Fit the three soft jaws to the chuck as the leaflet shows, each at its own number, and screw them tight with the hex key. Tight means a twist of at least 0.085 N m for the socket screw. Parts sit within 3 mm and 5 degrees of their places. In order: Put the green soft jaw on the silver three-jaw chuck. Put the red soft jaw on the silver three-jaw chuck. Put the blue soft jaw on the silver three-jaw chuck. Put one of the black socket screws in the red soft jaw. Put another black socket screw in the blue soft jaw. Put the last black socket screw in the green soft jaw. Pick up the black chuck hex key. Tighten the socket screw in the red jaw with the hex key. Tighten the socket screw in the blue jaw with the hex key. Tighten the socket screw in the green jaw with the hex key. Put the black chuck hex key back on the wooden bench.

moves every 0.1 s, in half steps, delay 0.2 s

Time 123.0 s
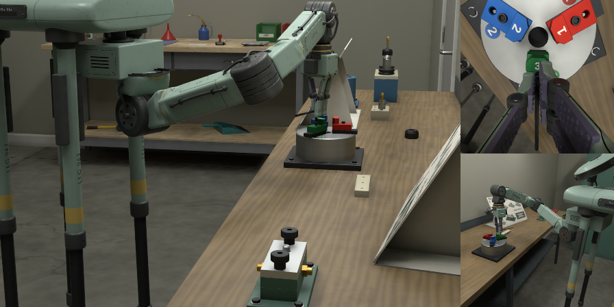C514 R552591733500600500578500437004e511560659

R504502493500620500500e477460494
R502502492500618500500e474458495
R500500494500618500500e474456497
R500500494498618499500e484474498
R498500493498620499500
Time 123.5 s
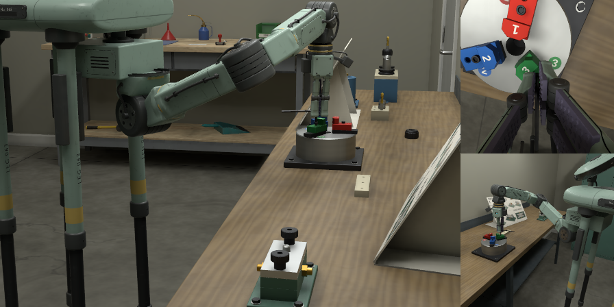C514 R552591732500600501501501400004e506553657

R495502495500618500500e497502495
R495502495500620500500
R495502497499622502500e501506496
R494502498499620502500e501504498
R494500498500620500500e499502498
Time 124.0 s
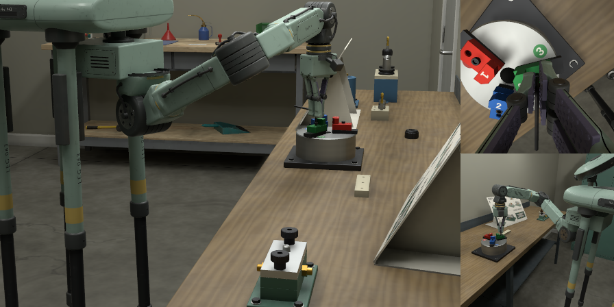C514 R551591730501600500412501453004e503548656

R494500500500620500500e499502498
R493500502500620500500e496496499
R493500502500618500500e500500500
R495500505500618500500e500498500
R497500505499620502500e503500503
